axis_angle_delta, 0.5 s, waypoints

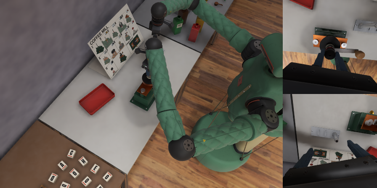R 716 -188 247, 0 0 -100, 0 100 0, 110. L 714 69 245, 0 0 -100, -48 -88 0, 33. Camera 691 897 1384, 4 -51 -86, -99 -15 4

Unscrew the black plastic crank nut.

right position: 0.0 0.0 0.0; rotation: -0.56 -0.83 0.01 0.1
left position: 0.0 0.0 0.4; rotation: -0.05 -0.01 1.00 3.0; gripper: 2.3
